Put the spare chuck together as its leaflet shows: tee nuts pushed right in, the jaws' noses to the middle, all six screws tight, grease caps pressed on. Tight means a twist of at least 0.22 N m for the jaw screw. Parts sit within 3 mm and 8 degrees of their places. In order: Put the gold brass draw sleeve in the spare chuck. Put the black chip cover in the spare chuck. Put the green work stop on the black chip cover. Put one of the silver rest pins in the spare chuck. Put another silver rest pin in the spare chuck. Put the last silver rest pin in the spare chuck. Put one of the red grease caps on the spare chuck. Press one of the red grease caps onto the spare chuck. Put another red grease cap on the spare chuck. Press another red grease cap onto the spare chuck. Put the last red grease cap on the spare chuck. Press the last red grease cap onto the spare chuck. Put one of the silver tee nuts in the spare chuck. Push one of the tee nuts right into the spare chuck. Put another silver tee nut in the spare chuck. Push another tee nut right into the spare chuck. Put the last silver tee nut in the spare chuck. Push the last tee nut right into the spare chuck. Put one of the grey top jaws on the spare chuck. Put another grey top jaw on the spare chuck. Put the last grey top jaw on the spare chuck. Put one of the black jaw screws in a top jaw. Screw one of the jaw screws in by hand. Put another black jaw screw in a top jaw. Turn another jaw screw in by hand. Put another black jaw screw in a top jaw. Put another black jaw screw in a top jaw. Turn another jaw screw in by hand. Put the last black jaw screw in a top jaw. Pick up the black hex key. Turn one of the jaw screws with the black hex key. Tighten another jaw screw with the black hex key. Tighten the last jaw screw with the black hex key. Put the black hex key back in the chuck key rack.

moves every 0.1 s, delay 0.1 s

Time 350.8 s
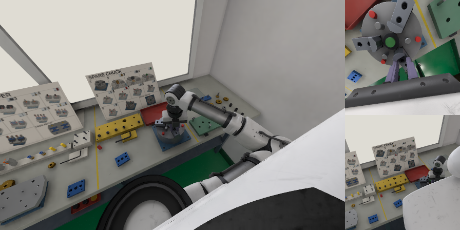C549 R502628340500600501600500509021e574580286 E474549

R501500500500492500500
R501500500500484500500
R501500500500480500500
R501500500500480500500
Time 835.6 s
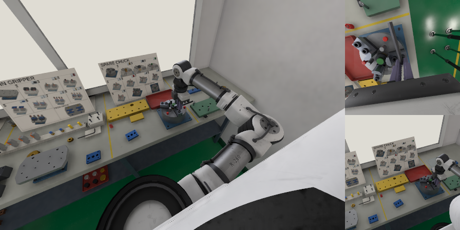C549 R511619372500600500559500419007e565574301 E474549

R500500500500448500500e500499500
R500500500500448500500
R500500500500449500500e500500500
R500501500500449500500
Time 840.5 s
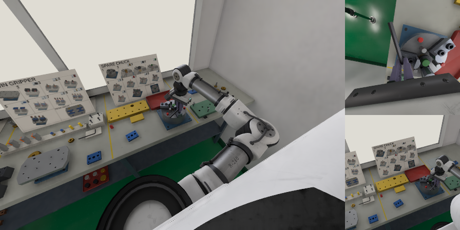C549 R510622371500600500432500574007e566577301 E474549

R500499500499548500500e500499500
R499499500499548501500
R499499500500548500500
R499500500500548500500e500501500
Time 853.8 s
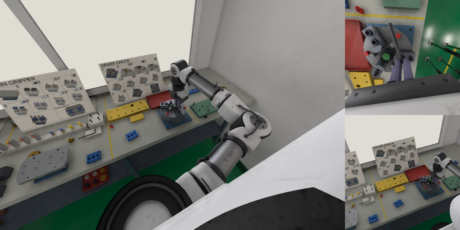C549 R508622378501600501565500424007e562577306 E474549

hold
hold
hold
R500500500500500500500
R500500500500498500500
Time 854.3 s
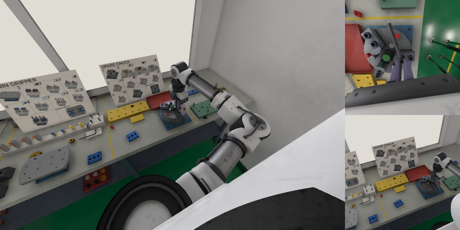C549 R508622378501600501561500421008e562578306 E474549

R500499500500496501500
R499499500500496501500
hold
hold
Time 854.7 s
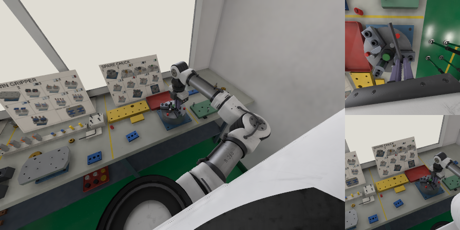C549 R508622377500600500565500424007e562578306 E474549

R500498500500498500500
R500496500500496500500
R500493500500496500500
R500491500500496500500
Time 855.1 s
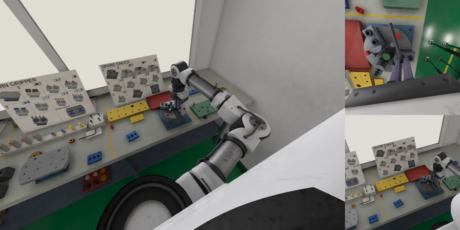C549 R508621378500600500568500426007e562577306 E474549

R500489500500490500500
R500489500500484500500
R500492501500481500500
R500497502500481500500e499496501
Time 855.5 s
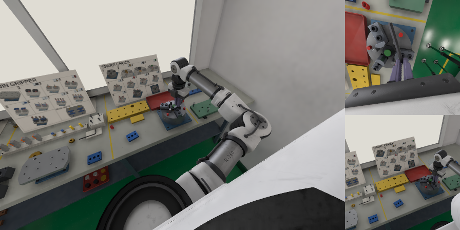C549 R508617378500600500579500439007e561576307 E474549

R500500503500481500500
R500500504500481500500
R500500506500481500500
R501500508500481500500
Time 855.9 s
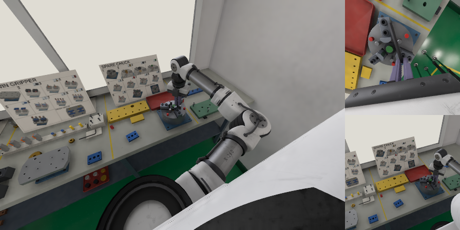C549 R508617380500600500594500466007e560575308 E474549

R501500509501481500500
R501500509501481500500e497497504
R501500510500481500500
R501499511500481500500
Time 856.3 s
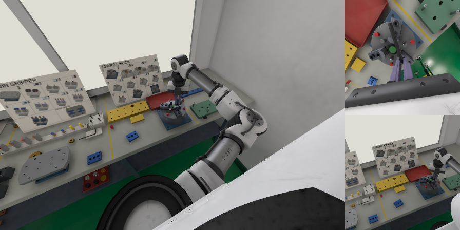C549 R508617383500600501600500490007e559575310 E474549

R501500511500480500500
R501500511500480500500
R500500511500481500500
R501500512501481500500e494496506
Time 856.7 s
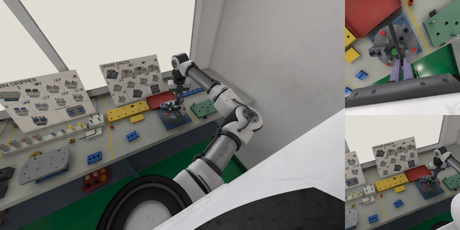C549 R509616388499600500598501519007e556575313 E474549

R501500512501481500500
R500499511500481500500
R500499511500481500500
R501500511500481500500
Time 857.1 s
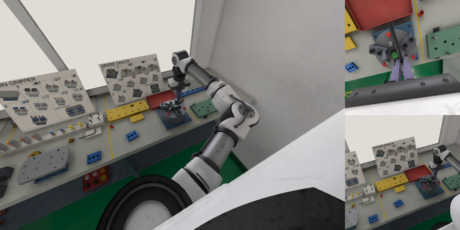C549 R509615392499600500589501545007e553573315 E474549

R501500510501481500500e494496505
R501500509501481499500
R501500508500481499500
R500499508500481500500
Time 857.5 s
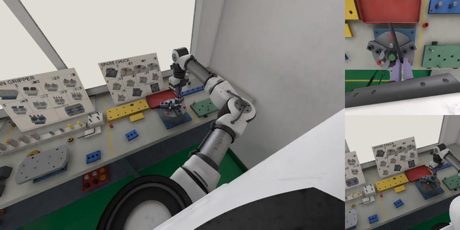C549 R509613396500600501573500568007e551570317 E474549

R501501506500481500500
R501501505500481500500e498498503
R500502504500480500500
R500504502500480500500
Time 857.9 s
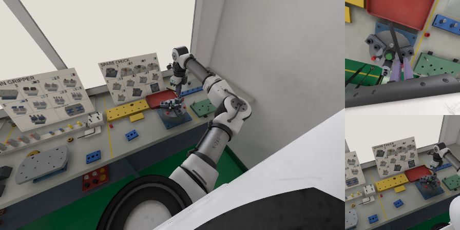C549 R509615399499600500551500586007e549572319 E474549

R500509501500481500500
R500509501500483500500
R500506500500489500500
hold
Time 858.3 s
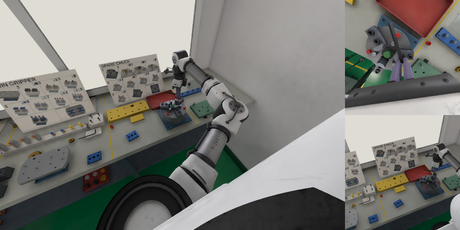C549 R509619399499600500527500596007e549574319 E474549

hold
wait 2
R499501500
R499502500
hold
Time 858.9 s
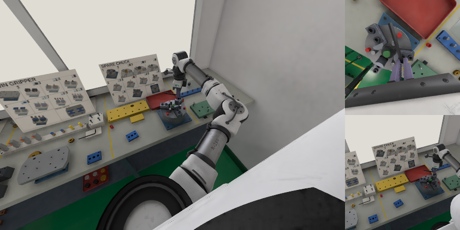C549 R509619399499600500525500597007e549575319 E474549

R500501500
hold
hold
R500501500500497500500
R500503500500496500500e501498499
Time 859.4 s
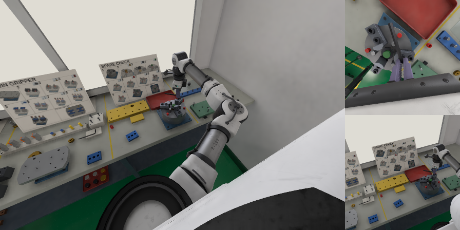C549 R509620399499600500525500597007e549575319 E474549

R500503500
R501503500
R501503500500504500500
R500502500500509500500
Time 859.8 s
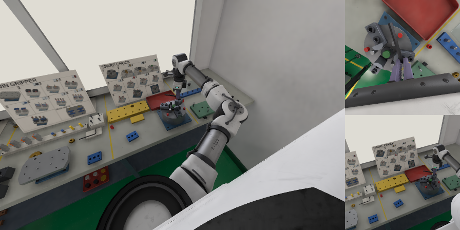C549 R509622399499600500522500597007e549576319 E474549

R500502500500512500500
R500501499500511500500
R500501499500507500500
hold
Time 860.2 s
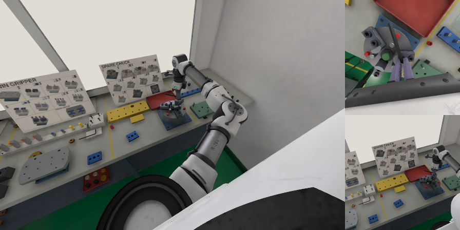C549 R509622399499600501536500593007e550576319 E474549

hold
R500501500499497500500
R500501499499494500500
R500502499499493500500
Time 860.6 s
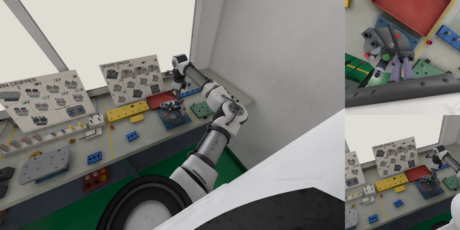C549 R509622399499600500534500594007e549576319 E474549

R500502499500494500500
hold
hold
R500500499499505500500
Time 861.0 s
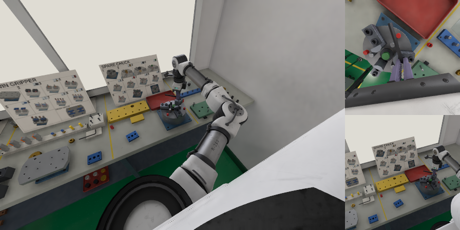C549 R509623399499600501528500596007e550577319 E474549

R500500500499509500500
R500500500499512500500e500497500
R500500499500511500500
R500500499500508500500
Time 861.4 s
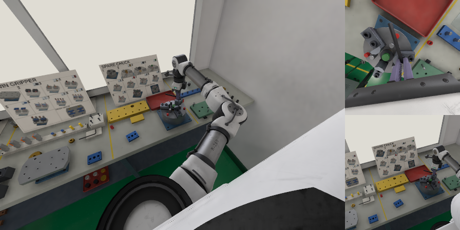C549 R509623399499600500540500592007e550576319 E474549

hold
hold
R500500500499507500500
R500500500499512500500
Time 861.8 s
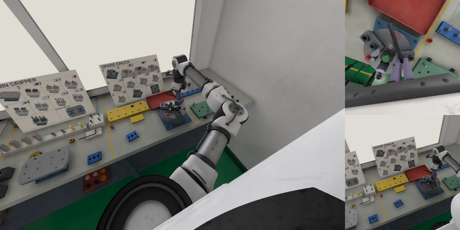C549 R509623399499600501544499590007e550576319 E474549

R500500500499514500500
R500500500499513500500
R500500500499509500500
hold
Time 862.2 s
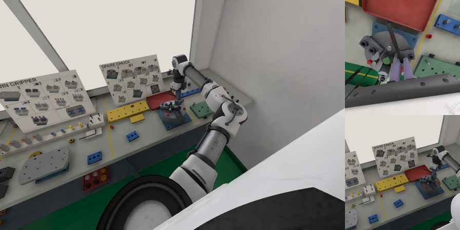C549 R509623399500600501559500581008e549577319 E474549

hold
R500500500500497501500
R500500500500492501500
R500500500499489501500
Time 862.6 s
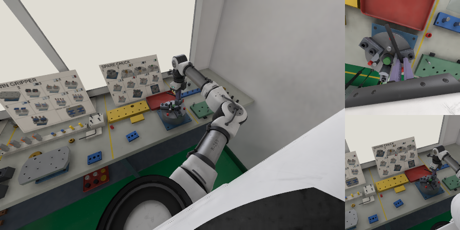C549 R509623399499600501556500583008e550577319 E474549

R500500500499490500500e500497500
R500500500500493500500
hold
hold
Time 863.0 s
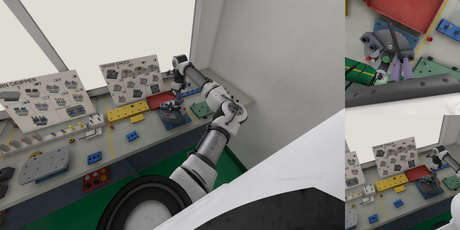C549 R509623399499600500546501589007e549576319 E474549

R500498500
R500496500
R500494499
R500492499500501500500
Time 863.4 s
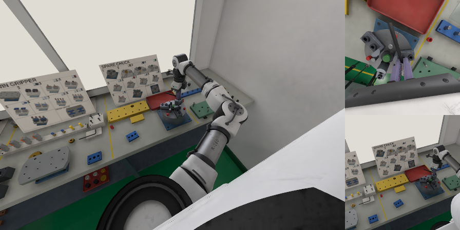C549 R509622399499600500546500589007e549576319 E474549

R500489500500508500500
R500487501500515500500
R498491500500519500500
R497497499500519500500e500496500
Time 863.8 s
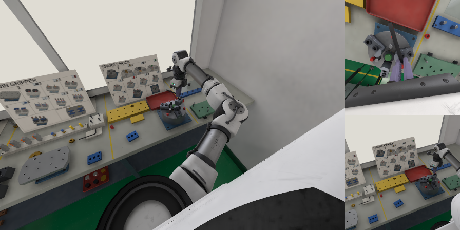C549 R509617399499600500561500579007e549574319 E474549

R496501498500519500500
R495500497500520500500
R492500496500520500500
R490500495500519500500
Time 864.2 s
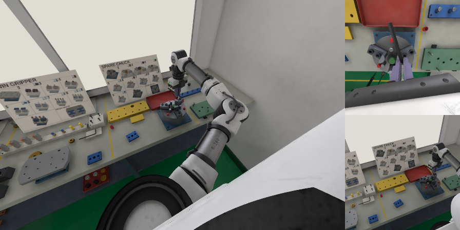C549 R507617398499600501581500558007e549574319 E474549

R488500494500519500500
R487500494500520500500e499499501
R487500494500520500500
R486500494499519500500
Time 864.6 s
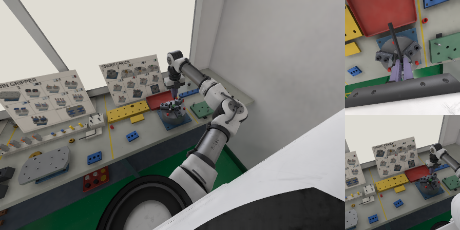C549 R502617396500600501595500533007e549574319 E474549

R486500493499519501500
R486500493500520500500
R487500493500520500500e499499500
R487500494500519500500
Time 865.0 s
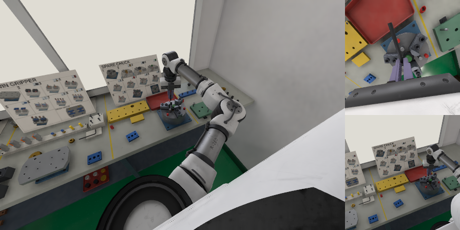C549 R496616393500600501600500504007e548573320 E474549

R489500494500519500500
R489498495500520500500
R491500495500520500500
R492501496500519500500
